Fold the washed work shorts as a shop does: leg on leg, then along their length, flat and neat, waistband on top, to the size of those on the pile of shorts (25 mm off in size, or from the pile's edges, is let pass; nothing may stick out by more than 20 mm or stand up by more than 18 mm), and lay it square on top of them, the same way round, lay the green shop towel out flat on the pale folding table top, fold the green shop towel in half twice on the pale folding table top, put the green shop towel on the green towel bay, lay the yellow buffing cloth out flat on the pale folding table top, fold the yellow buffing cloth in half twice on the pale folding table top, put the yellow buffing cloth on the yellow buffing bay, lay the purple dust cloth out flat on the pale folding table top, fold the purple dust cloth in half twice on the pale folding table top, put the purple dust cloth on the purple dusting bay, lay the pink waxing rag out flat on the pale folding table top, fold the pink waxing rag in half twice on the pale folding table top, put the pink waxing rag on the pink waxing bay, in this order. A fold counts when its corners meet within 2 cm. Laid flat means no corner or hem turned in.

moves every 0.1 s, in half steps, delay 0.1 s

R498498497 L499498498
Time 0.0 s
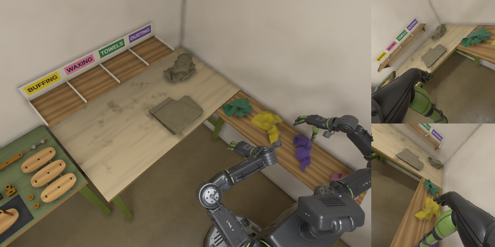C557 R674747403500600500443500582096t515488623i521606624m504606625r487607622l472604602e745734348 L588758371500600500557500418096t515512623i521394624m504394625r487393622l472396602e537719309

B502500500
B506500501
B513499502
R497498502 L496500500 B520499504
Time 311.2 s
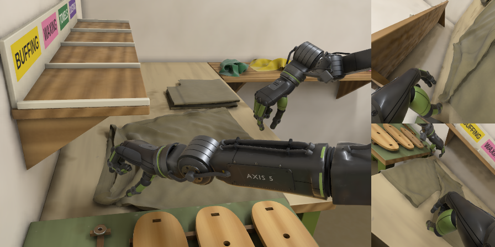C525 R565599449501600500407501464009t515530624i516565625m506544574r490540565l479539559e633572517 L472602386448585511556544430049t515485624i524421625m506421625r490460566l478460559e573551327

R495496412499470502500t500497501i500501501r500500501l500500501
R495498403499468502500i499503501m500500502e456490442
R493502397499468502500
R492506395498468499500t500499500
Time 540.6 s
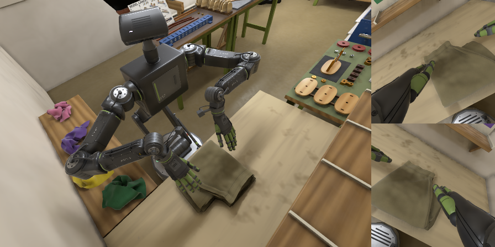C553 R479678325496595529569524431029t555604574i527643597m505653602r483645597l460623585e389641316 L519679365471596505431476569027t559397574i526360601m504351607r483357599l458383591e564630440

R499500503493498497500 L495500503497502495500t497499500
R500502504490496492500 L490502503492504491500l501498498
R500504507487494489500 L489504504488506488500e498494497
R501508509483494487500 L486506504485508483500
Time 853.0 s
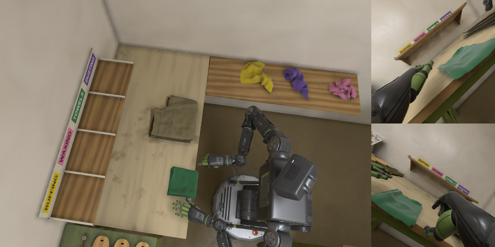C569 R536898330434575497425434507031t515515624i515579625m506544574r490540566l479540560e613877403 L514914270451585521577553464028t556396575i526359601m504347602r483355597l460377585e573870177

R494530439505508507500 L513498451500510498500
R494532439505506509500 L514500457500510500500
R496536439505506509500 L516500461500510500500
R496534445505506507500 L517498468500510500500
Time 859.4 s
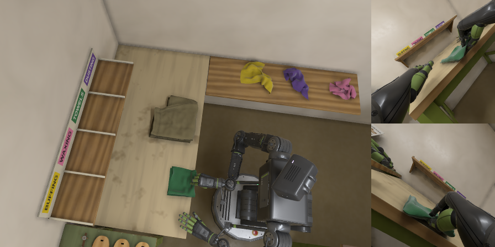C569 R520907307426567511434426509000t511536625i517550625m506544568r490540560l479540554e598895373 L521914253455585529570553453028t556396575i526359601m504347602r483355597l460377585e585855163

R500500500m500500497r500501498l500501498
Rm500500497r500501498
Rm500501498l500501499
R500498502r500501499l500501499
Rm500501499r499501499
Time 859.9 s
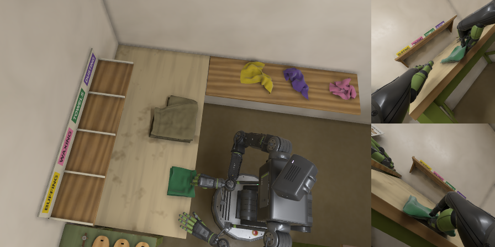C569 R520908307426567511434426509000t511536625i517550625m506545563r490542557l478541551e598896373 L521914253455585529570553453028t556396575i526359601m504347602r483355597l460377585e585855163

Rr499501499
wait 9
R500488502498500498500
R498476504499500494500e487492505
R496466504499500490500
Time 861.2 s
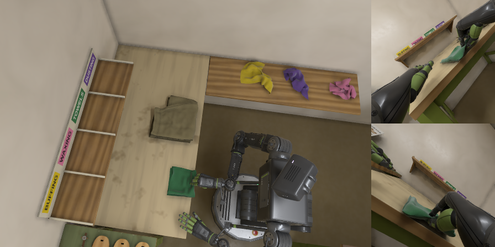C569 R520906307427568511433426510000t511536625i517550625m506545563r490542556l478542551e598895373 L521914253455585529570553453028t556396575i526359601m504347602r483355597l460377585e585855163

R492458503497500488500
R487450505495500485500
R483444506497500486500
R481446504498500484500e461480492
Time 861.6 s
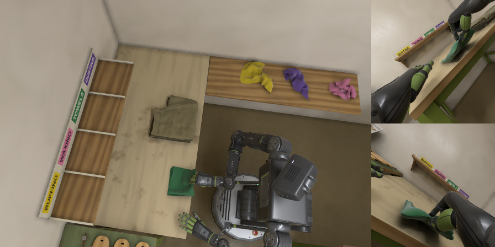C569 R518897308434575509426434511000t511536625i517550625m506545563r490542556l478542551e594893373 L521914253455585529570553453028t556396575i526359601m504347602r483355597l460377585e585855163

R479448504498500484500
R476450504498500484500
R471452505498500484500
R469452505498500484500
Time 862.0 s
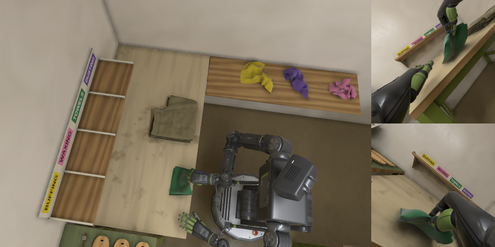C569 R513887308444582508418443512000t511536625i517550625m506545563r490542556l478542551e585889370 L521914253455585529570553453028t556396575i526359601m504347602r483355597l460377585e585855163

R467452505498500482500
R465452505496500481500e451464483
R467452507496500483500
R471450509497502486500
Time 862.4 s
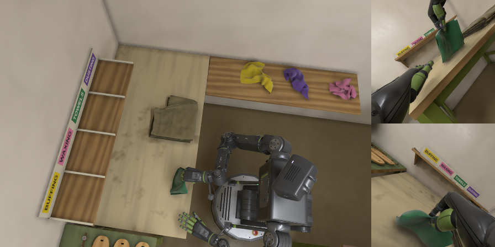C569 R505878309456589506411455513000t511536625i517550625m506545563r490542556l478542551e576883366 L521914253455585529570553453028t556396575i526359601m504347602r483355597l460377585e585855163

R477450510499500486500
R479450508497500488500
R483456510497500490500e468456499
R487466511499500492500e473456509
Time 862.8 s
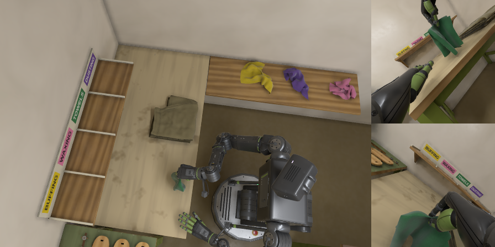C569 R500867310466594504407466514000t511536625i517550625m506545563r490542556l478542551e566873363 L521914253455585529570553453028t556396575i526359601m504347602r483355597l460377585e585855163

R491476511499500494500
R497486508498500496500e492482503
hold
hold
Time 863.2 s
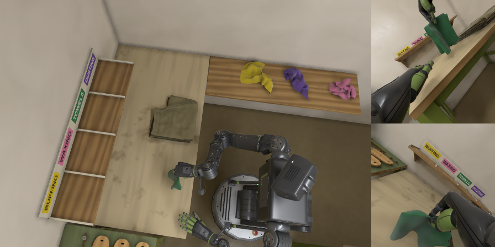C569 R498864312469595504406469514000t511536625i517550625m506545563r490542556l478542551e564868364 L521914253455585529570553453028t556396575i526359601m504347602r483355597l460377585e585855163

hold
hold
hold
hold
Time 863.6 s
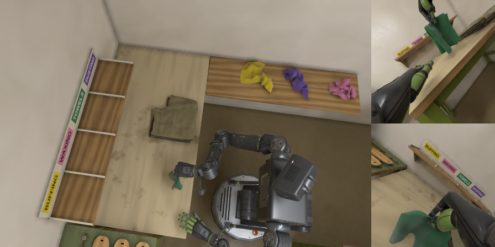C569 R499864312469595504406469514000t511536625i517550625m506545563r490542556l478542551e564868365 L521914253455585529570553453028t556396575i526359601m504347602r483355597l460377585e585855163

hold
hold
hold
hold
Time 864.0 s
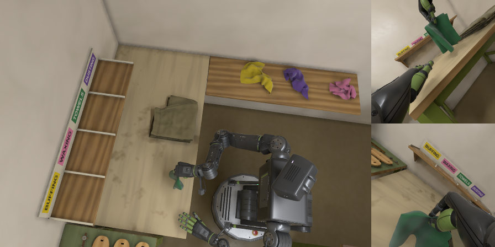C569 R499864312469595504406469514000t511536625i517550625m506545563r490542556l478542551e564868365 L521914253455585529570553453028t556396575i526359601m504347602r483355597l460377585e585855163

hold
hold
hold
hold
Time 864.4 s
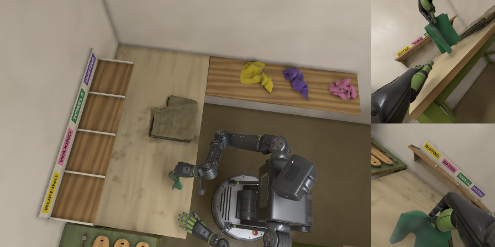C569 R499864312469595504406469514000t511536625i517550625m506545563r490542556l478542551e564868365 L521914253455585529570553453028t556396575i526359601m504347602r483355597l460377585e585855163

hold
hold
hold
hold
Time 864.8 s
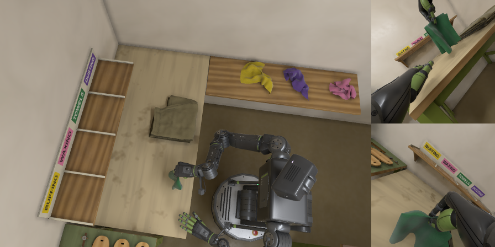C569 R499864312469595504406469514000t511536625i517550625m506545563r490542556l478542551e564868365 L521914253455585529570553453028t556396575i526359601m504347602r483355597l460377585e585855163

hold
hold
hold
hold
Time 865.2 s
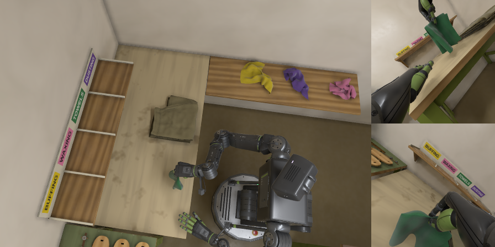C569 R499864312469595504406469514000t511536625i517550625m506545563r490542556l478542551e564868365 L521914253455585529570553453028t556396575i526359601m504347602r483355597l460377585e585855163

hold
hold
hold
hold
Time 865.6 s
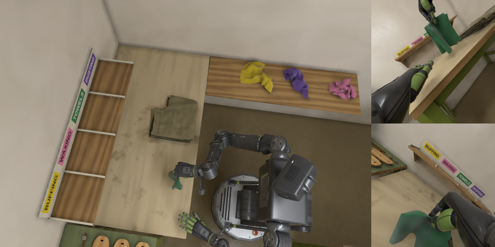C569 R499864312469595504406469514000t511536625i517550625m506545563r490542556l478542551e564868365 L521914253455585529570553453028t556396575i526359601m504347602r483355597l460377585e585855163

hold
hold
R514498499
R528498497500500498500
R543500494500500496500
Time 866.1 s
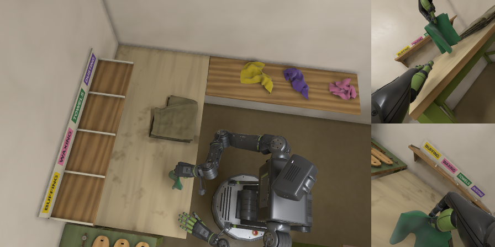C569 R500864311470595504406469514000t511536625i517550625m506545563r490542556l478542551e564869365 L521914253455585529570553453028t556396575i526359601m504347602r483355597l460377585e585855163

R553500491500500496500
R559502490500500496500e500502500
R561506490501500494500e497490510
R561510492501500494500e494476521
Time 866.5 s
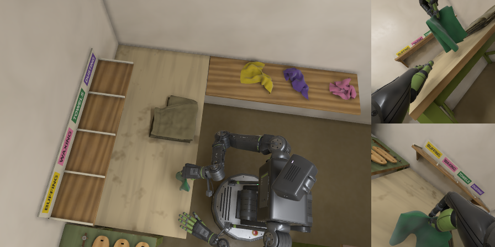C569 R512865309472596504405472514000t511536625i517550625m506545563r490542556l478542551e564869365 L521914253455585529570553453028t556396575i526359601m504347602r483355597l460377585e585855163

R561512494499500494500e486446541
R561524494499500494500r500501500e485432547
R561534496499500492500e488440537
R546542499499500492500e497464526
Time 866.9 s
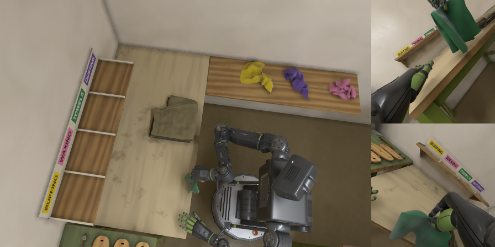C569 R523868307475597504404475514000t511536625i517550625m506545563r490543556l478542551e562860372 L521914253455585529570553453028t556396575i526359601m504347602r483355597l460377585e585855163

R530548501499500492500e504488519
R514558501499500492500
R504566502499500492500
R500568502499500492500e519528510
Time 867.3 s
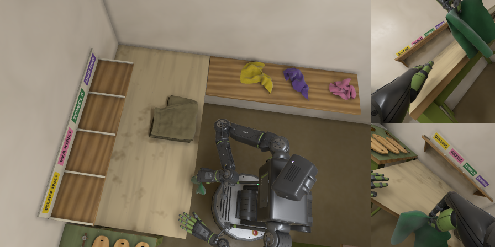C569 R530879307481598503403480514000t511536625i517550625m506545563r490543556l478542551e563857376 L521914253455585529570553453028t556396575i526359601m504347602r483355597l460377585e585855163

R500564502499500492500
R494558501497500486500
R488550501496500479500
R476538504496500478500
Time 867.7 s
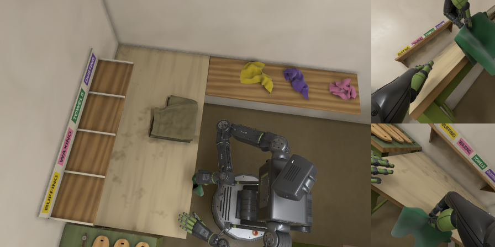C569 R529894307489599502402489514000t511536625i517550625m506545563r490543556l478542551e567863378 L521914253455585529570553453028t556396575i526359601m504347602r483355597l460377585e585855163

R467528505496500478500
R467520505496500479500
R474516503497500486500
R484508502499500494500
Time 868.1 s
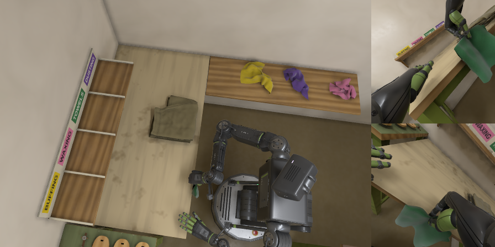C569 R524902307506600500401506514000t511536625i517550625m506545563r490543556l478542551e567864377 L521914253455585529570553453028t556396575i526359601m504347602r483355597l460377585e585855163

hold
hold
hold
hold
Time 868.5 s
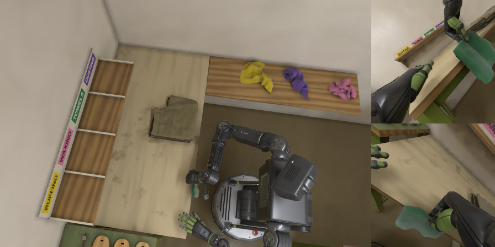C569 R521903307509600499401509514000t511536625i517550625m506545563r490543556l478542551e567864376 L521914253455585529570553453028t556396575i526359601m504347602r483355597l460377585e585855163

hold
hold
hold
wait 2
R494498503498500496500e496490500
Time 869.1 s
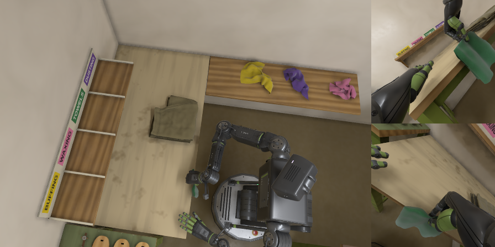C569 R521903307509600499401509514000t511536625i517550625m506545563r490543556l478542551e567864377 L521914253455585529570553453028t556396575i526359601m504347602r483355597l460377585e585855163

R483500504499500492500
R473504505499500490500
R465506507497500488500
R459506508495500485500
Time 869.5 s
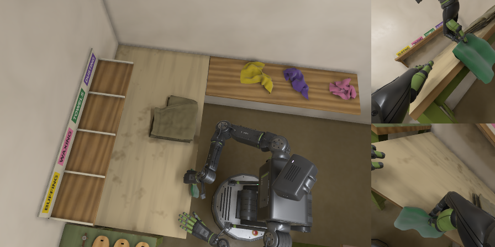C569 R517904308515599499402515514000t511536625i517550625m506545563r490543556l478542551e565862375 L521914253455585529570553453028t556396575i526359601m504347602r483355597l460377585e585855163

R457506510496500483500
R457506510498500484500
R457504508498500484500
R457504508498500484500
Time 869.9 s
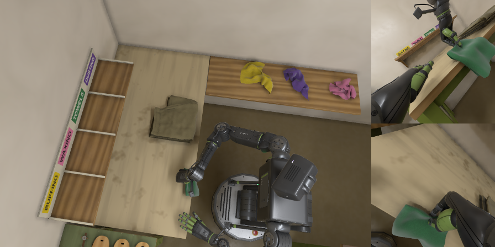C569 R509905310526596496405527514000t511536625i517550625m506545563r490543556l478542551e563861372 L521914253455585529570553453028t556396575i526359601m504347602r483355597l460377585e585855163

R457504508497500488500
R457502508497500490500
R455500509499500490500
R453500509499500492500
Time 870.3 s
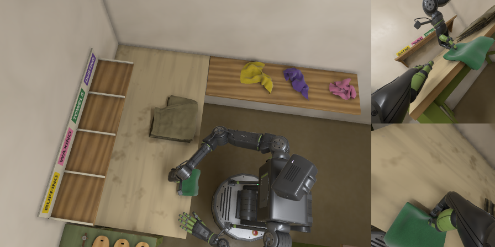C569 R500907311537593495408537513000t511536625i517550625m506545563r490543556l478542551e559858365 L521914253455585529570553453028t556396575i526359601m504347602r483355597l460377585e585855163

R455498509499500492500
R461500510499500492500
R463500508499500494500
R469500509498502496500
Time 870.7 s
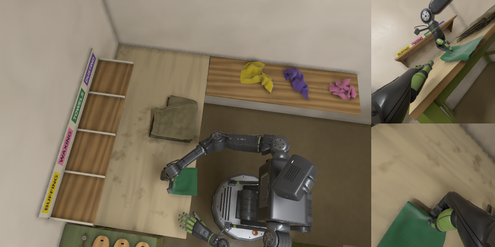C569 R490907313544590494411544513000t511536625i517550625m506545563r490543556l478542551e555854356 L521914253455585529570553453028t556396575i526359601m504347602r483355597l460377585e585855163

R477498508
R489498505500500500500
hold
R502498502
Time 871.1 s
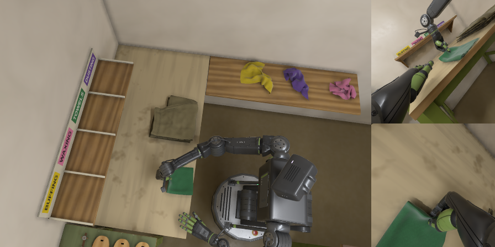C569 R485907314547588493413547513000t511536625i517550625m506545563r490543556l478542551e553851349 L521914253455585529570553453028t556396575i526359601m504347602r483355597l460377585e585855163

hold
Ri503484493
R500498500t505514495i502491496m500499503r500499502l500499501
R498500502t504501498i499506500m500498507r501496504l500499503
R494498501t504493499i498516501m500499507r500498508l501497506
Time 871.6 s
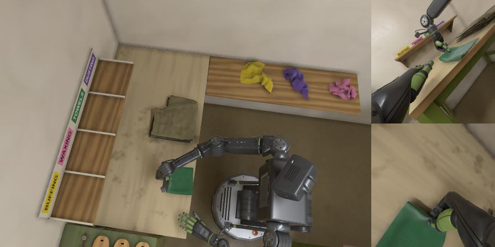C569 R484907314546588493413547513000t511535625i517550625m506545563r490543557l478541551e553851348 L521914253455585529570553453028t556396575i526359601m504347602r483355597l460377585e585855163

R490498503t504490500i498516500m500500506r500499507l501498507
R484494502502500504500t502490501i499513500m500500505
R481492504503500510500t500496500i499504499r500500502e495484491
R479488504503500514500r500500501
